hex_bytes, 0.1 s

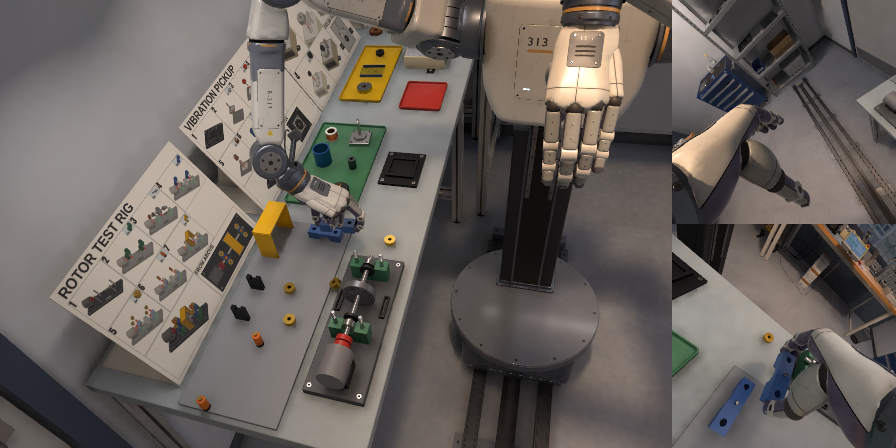R -135 856 804, 0 100 0, 97 0 -23, 72, tips 15 4 125, 23 91 126, 6 91 125, -10 42 56, -22 41 51. L 199 462 524, 0 100 0, 30 0 95, 96, tips 15 12 123, 21 -106 124, 4 -106 125, -13 -107 122, -28 -104 102. Base. Camera 948, -12 73 68, 99 16 0

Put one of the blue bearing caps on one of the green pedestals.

74B8CE7997F880D82D680800800800800800800800800800800800800800800800800800800800800800000800800800800800800800800800800800800800800800800800800
